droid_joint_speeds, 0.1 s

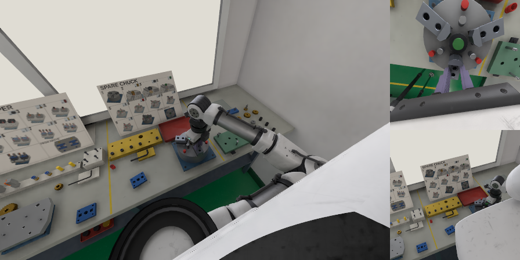R joints 97 85 -83 130 91 -98 10, 548 -199 975, 0 0 -100, 38 -93 0, 23. Torso joints 690. Base. Head -26 49. Camera 240 -34 1479, 60 -29 -75, -44 -90 0

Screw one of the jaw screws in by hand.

[0.00, 0.00, 0.00, 0.00, 0.00, 0.00, 0.00, 1.00, 0.000, 0.000, 0.000, 0.00, 0.00, 0.00]
